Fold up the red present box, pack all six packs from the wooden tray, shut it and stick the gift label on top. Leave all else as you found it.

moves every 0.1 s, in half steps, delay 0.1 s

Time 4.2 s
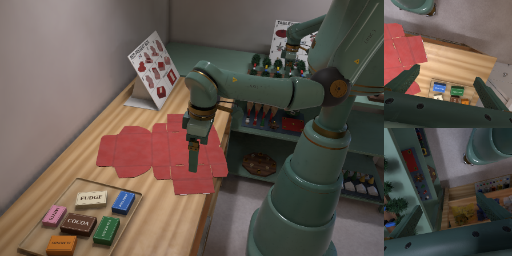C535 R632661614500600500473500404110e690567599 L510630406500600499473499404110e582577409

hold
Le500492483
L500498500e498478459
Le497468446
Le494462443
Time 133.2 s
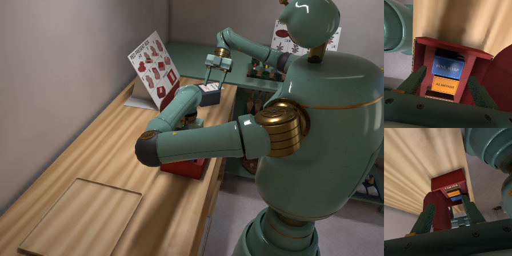C535 R529647546469578446587500451055e616626571 L502672474500600501404500529085e478619406

L500388500e489420511
R500498500 L500388500
L501390499
L503388500
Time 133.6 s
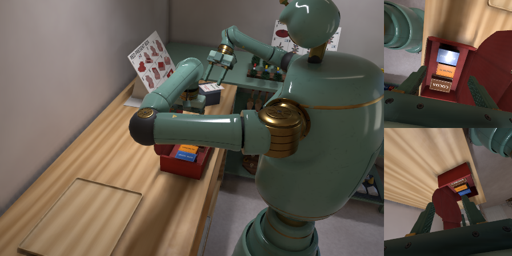C535 R528645548464576446583500444055e617626571 L502648474500600501404499529071e477601407

L503396500
L500434500
L500474500
hold
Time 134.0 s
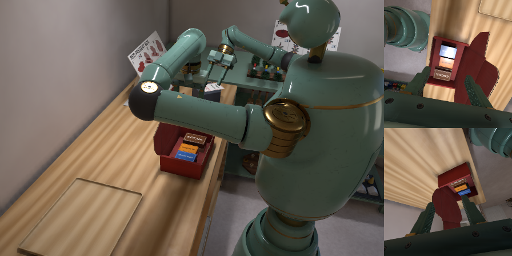C535 R529645548464576446583500444055e617626571 L502631474500600501404500529071e478589407

hold
L501500499
hold
L501500499
R501498499 L501502499
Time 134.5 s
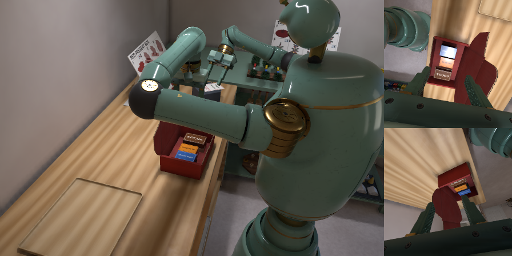C535 R529645548464576446583500444055e617626571 L502631474500600500404500529071e478589407

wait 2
L501498499
hold
B499498504
B494491516
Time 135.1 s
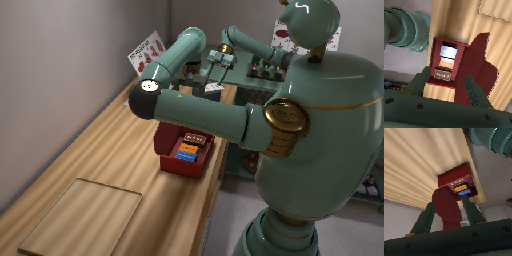C535 R528645547464576446583500445055e617626571 L503631473500600500404500529071e478589407

B488481533
B484473548
B481468557
B480465562
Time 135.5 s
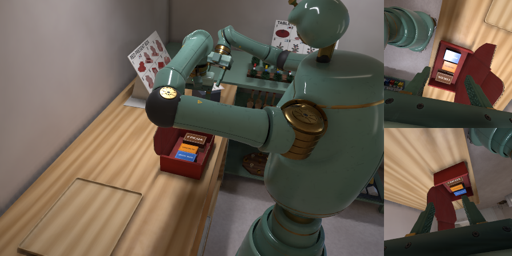C535 R526645542472576442590500456055e610626577 L510631465500600500401500516071e494589396

B481467559
B484472549
B488480535
R500500500 B494490518
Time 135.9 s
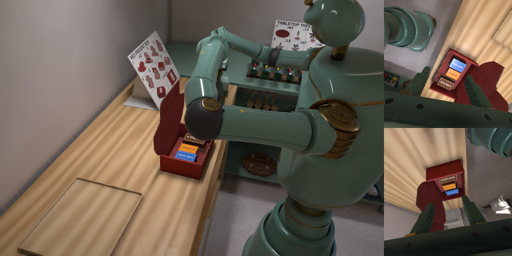C535 R524645536480576438595500469055e602626583 L519631458500600500400500502071e513589387

hold
hold
hold
hold
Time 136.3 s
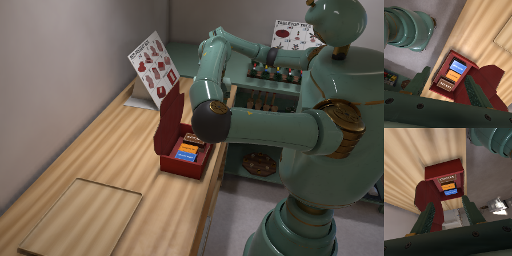C535 R524645536481576438595500470055e601626583 L519631457500600500400500501071e515589386

L469486523503516511500
L435474546503532523500
L424468557503538528500
L430468554505538527500
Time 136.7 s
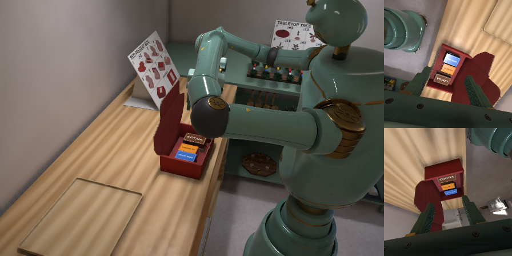C535 R524645536481576438595500470055e602626583 L509627465488599503403487519071e514589393

L457478533504524518500
hold
hold
hold
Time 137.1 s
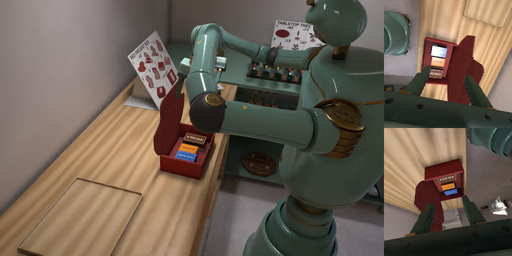C535 R524645536481576438595500470055e602626583 L503624469480598506406479529071e513591397

L465498516497500494500e499510527
L430496532497502489500e499516550
L414500539497502486500e502514566
L418504535496500487490e506510573
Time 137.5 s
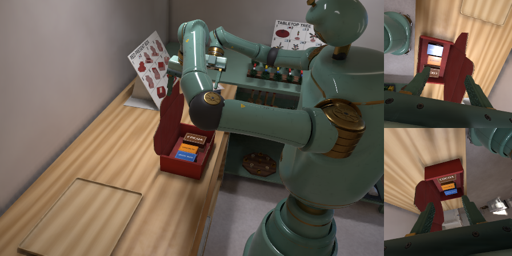C535 R524645536481576438595500470055e602626583 L491624475488599504405487530071e513593406

L442530525
L469556514500500500485
L486564506503500506500
L496556501504500510460
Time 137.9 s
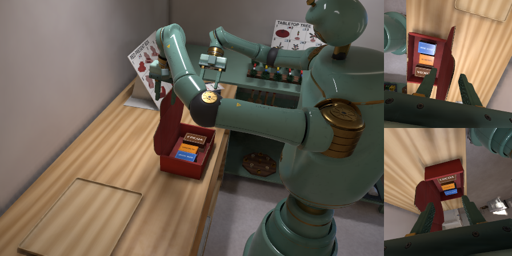C535 R524645536481576438595500470055e602626583 L482633478490599503405490530045e514600413

L500532500503500508460
L501510499501500504484
hold
L500502500
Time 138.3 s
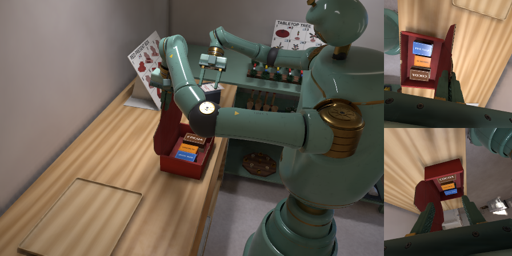C535 R524645536481576438595500470055e602626583 L482637478487599504405486529003e513604411

hold
L500502500500500503500
L507504499504500518500
L514506494512500537500
L521508493516500552500
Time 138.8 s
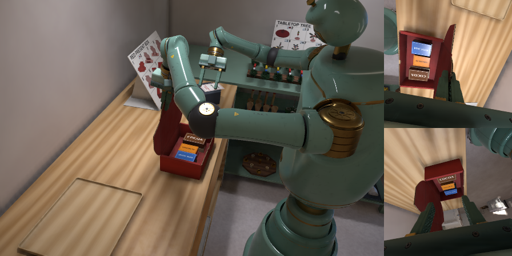C535 R524645536481576438595500470055e602626583 L483637478478597507407477529003e513606406

L523512491518500559500e501550445
L523514491519500563500e507558453
L521516493519500566500
L517518494519500566500
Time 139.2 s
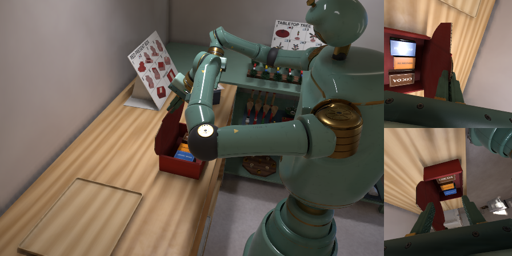C535 R524645536481576438595500470055e602626583 L489639476433571521432430521003e514617396

L514518494520500565500
L510518496520500565500
L507518496519500563500
L506518497520500565500e513538496
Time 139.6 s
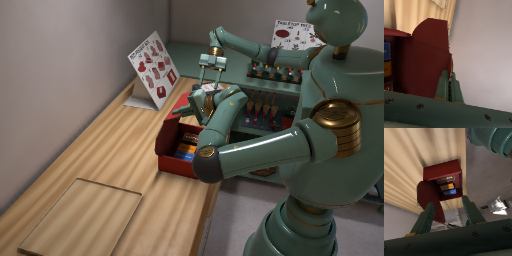C535 R524645536481576438595500470055e602626583 L491642475408527529474404507003e518629392

L504518496520500565500e511532506
L503516497518498559500e513530513
L503514497516498555500
L501510499513498544500
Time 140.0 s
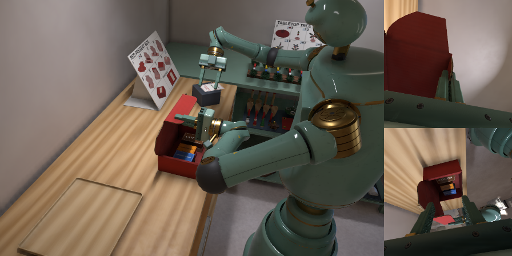C535 R524645536481576438595500470055e602626583 L492644475406485529514401495003e521636394

L501508499510500532500
L499502499504500513500
L497498500497500494515
L493492501490500468513
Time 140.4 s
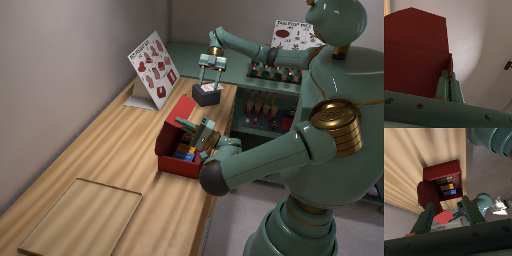C535 R524645536481576438595500470055e602626583 L492646475410467528531405490003e522638395

L492488503484500448524e483464483
L492484503480500435500e481456485
L493482501478500431530e483458489
L494480492478500428500e484456487
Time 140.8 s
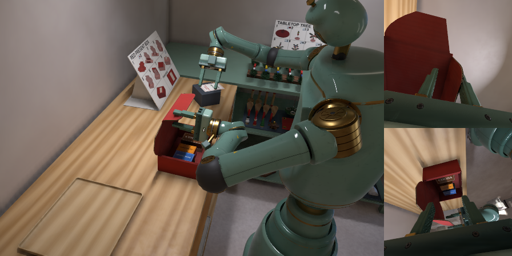C535 R524645536481576438595500470055e602626583 L490643476405508529492400502055e518630392

L491480477478500428505e484450482
L481482451479502430500
R497500500 L472488431484506431490
R475502503499500501500 L471500435499512432500
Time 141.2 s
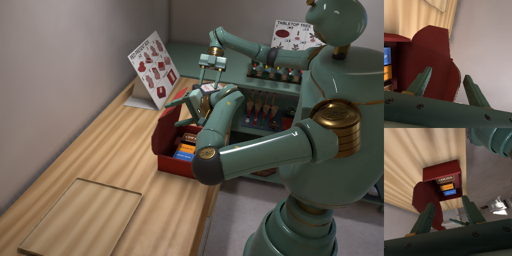C535 R524645536481576438595500470055e601626583 L486639466427564525439423519064e516618382

R449506506499500504500 L473514451513516435500
R438508509 L473522462523518436500
R436508511499500504500 L474522469528520437500
R436508511 L476520471529520439500
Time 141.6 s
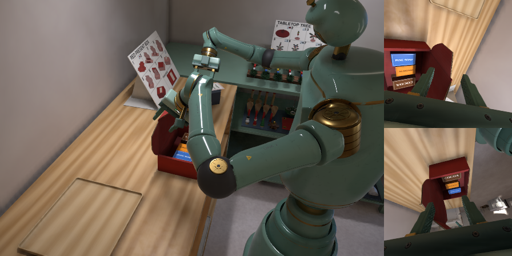C535 R513647537480575437596501471055e592627579 L481642458462583540415452520055e520617368

R441508509500500506500 L477518469530520440500
R463504506 L477518469529518439500
R487500502 L478514471529518442500
R499500501500502500500 L489506483519512466500
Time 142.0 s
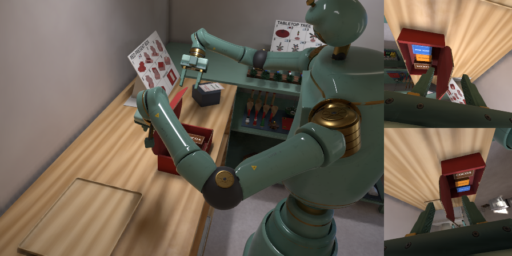C535 R503648539478574437596504471055e585627574 L475646452507579561404488527055e521620369

L499502496507504487500
hold
hold
hold
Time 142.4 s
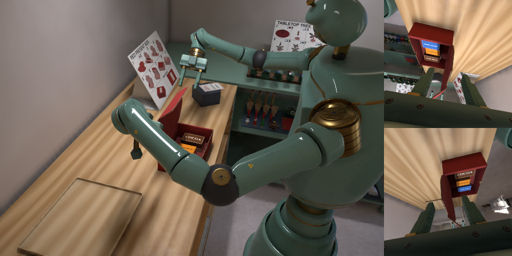C535 R503648539478574437595503470055e585627574 L475647450518574565405497530055e520620371

hold
L501498499
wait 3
R479520485499498496495 L500522520499496496495
R462540471499494493485 L499542541499494493485
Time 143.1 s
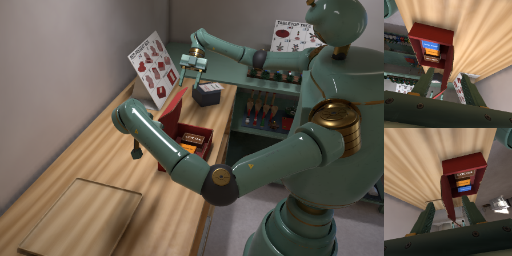C535 R502650538479574436596502471050e583627573 L475648452518574565404498528050e520621372

R464550462 L502552547499494496500
R480546461499500499485 L508548541499498499485
R491538463 L513538532
R494530472500500500475 L512530525500500500475
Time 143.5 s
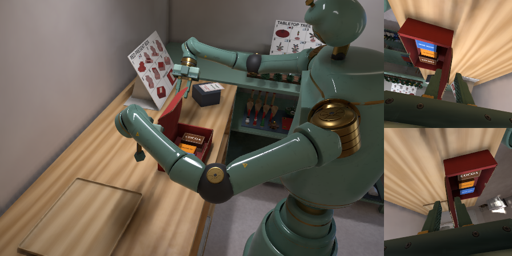C535 R496659531482574435596499473025e577631566 L475658460519574564404501527025e519626378

R496518484 L504516516
L504508507
L504508507500500500500
R498508490500502500500 L504508507500498500500
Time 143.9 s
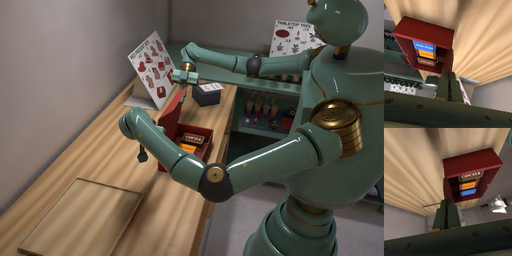C535 R496661529482574435596500473002e577632565 L476660462517574565403500526003e520627379

R503508489500518500500 L507508507499488499500
R506508489500536500500 L509508506499476499500
R508510486500546500500 L514508506499462499500
R510510484500552500500 L517508505499452499500
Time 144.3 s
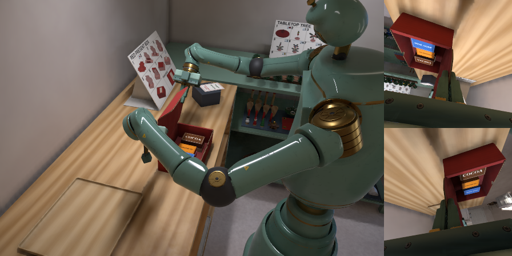C535 R497661528470574440590500456002e585636570 L476660462508574566401499513003e522628372

R511508483500556500500 L520508505500446497500
R510510482499560499500 L521508507499442496500
R511510480500560500500 L523510508499442499500
R511512480500558503500e520524494 L524512510500442500500e508514494
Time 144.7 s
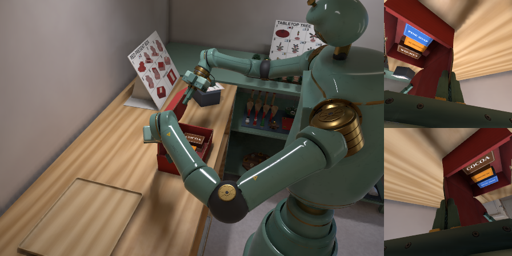C535 R499661526446573458562501422002e595639574 L479660462478573565405498470003e526628364

R508512480500558503500e505532483 L524512510501444499500e504524510
R505512480500558503500e493534473 L523512511501444499500e500530525
R504512482499558504500 L520512511501444499500
R503512483499558504500 L519514513504444499500
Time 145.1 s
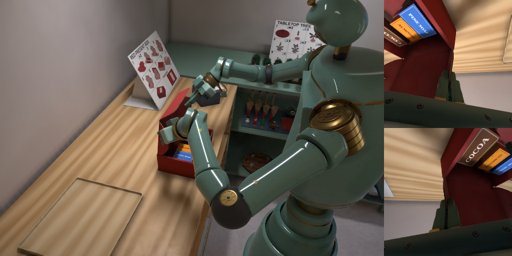C535 R502661522430570486522503403002e595646570 L483660464449570550427496432003e527634368

R501512484497558506500 L516512513506444500500
R500510486496556504500 L514512514506446500500
R497510489496550504500 L510512513504452499500
R497510492497544506500 L509512511506460500500
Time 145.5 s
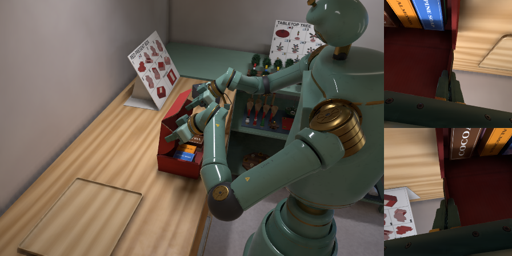C535 R503662519427566515480501402002e589655556 L486660466430566528462499408003e526643383

R503512494500532511500 L511514506507472507500
R508516497504520518500 L516518501509482514500
R513520498507510524500 L520522497509492523500e517522491
R518522498510504530500 L521524493510498527500e517516477
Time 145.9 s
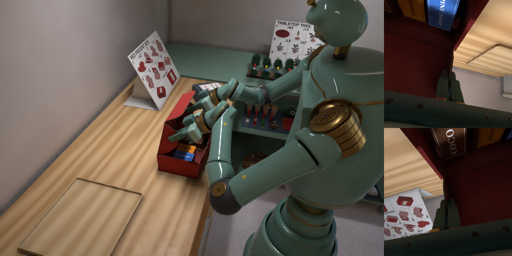C535 R505664516421554531462497408002e592660551 L490662467417553518480502402003e530649387

R523524497513500532500 L523526491512500531500e518514473
R524524498513500532500 L523528488510502532500
R521524498513498532500 L520528488509502534500
R518524498514498531500e523500514 L517528489510502532500
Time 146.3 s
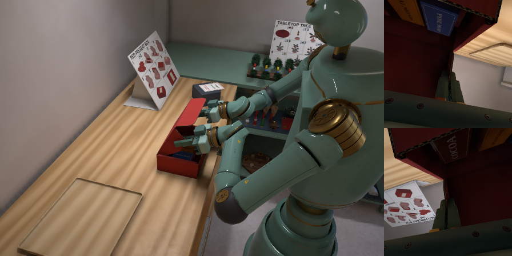C535 R509668515411531533464495407002e600661557 L494666466408530523477504403003e534652381

R516522498514498528500 L514526491509502528500
R511520500512498523500 L511522491507502524500
R506512500507500513500 L507514493504502513500
hold
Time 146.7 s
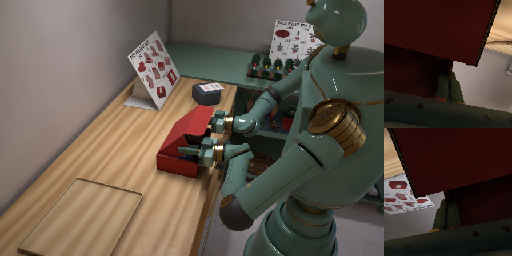C535 R512672515406509532468496406002e603661558 L496670465404508526474503404003e536654380

hold
L496504499500500497514
L493502499499502499511
L510500493e499496493
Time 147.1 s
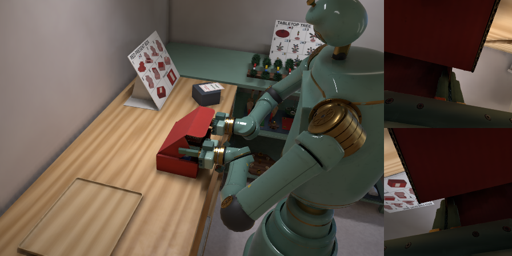C535 R512672515406509532467496406002e603661558 L496671465404508527473502404013e536654380

L538496487e510506490
L568494479e527522487
L579490471497500497500e532524478
L546484456487506485500e511490452
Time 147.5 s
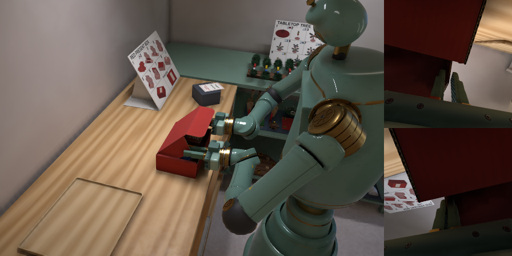C535 R512672515406509532467496406002e603661558 L506670461404509528472502404014e540657376

L501476442474512469500e484446428
L460466444463516458500e460408424
L440458455457520455500e450386440
L447450479454526458500e449384464
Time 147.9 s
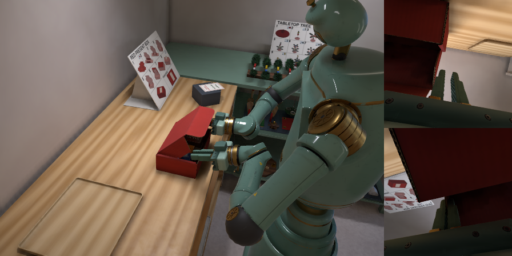C535 R512672515406509532467496406002e603661558 L503663450415542532460488409014e533640362

L463444500454534461500
L473440516454540464500
L480440523456542465500
L483438526454542467500
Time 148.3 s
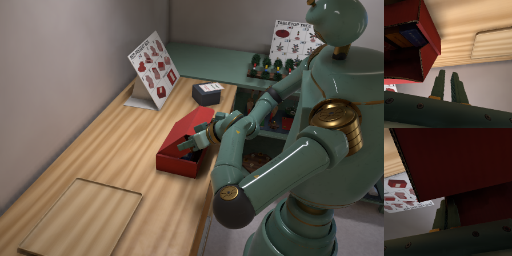C535 R512672515406509532467496406002e603661558 L497653451436569533436475427014e524619362

L486440526454544467500
L495446531457546467500
L509456540459548468540
L527472552463552469540
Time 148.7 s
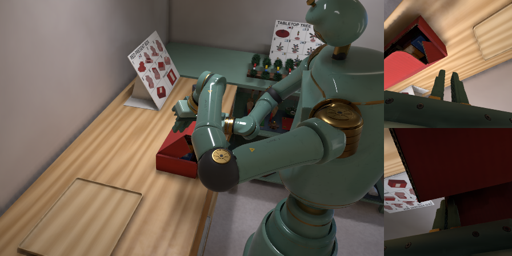C535 R512672515406509532467496406002e603661558 L494641457465591523411475461014e516604376

L545488566467554471540
L553500574470556473513
L557508579473554473500
L553524580479546473500
